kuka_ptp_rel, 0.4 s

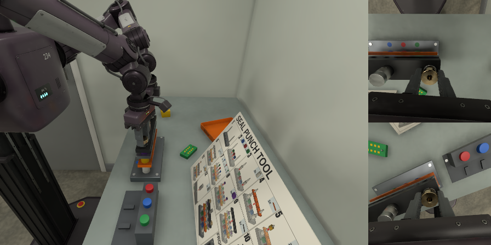R joints 137 18 -133 112 -51 32 -163, 443 -89 1023, 0 0 -100, -33 -95 0, 31. L joints 120 28 -112 109 -74 22 164, 441 95 1024, -1 0 -100, 8 100 0, 31. Torso joints 737. Base. Camera 551 -583 1401, 4 85 -53, 100 -3 3

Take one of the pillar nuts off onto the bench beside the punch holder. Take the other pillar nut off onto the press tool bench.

R: PTP_REL {A1 2.61, A2 1.54, A3 0.44, A4 1.45, A5 -1.08, A6 1.77, A7 -0.12}
R: GRIP(0.0)
L: PTP_REL {A1 4.42, A2 0.06, A3 -1.80, A4 1.85, A5 1.12, A6 2.87, A7 0.44}
L: GRIP(0.0)
SET_torso({t1 0.8})
